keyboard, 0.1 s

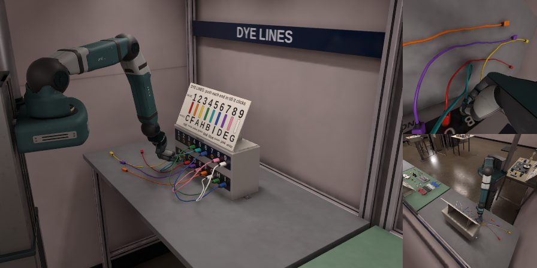R -114 676 1559, 81 53 24, -56 60 57, 1, tips 18 36 124, 16 58 125, 7 45 63. Base. Camera 737, 0 34 94, 100 1 0

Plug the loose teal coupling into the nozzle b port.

> d2 w2
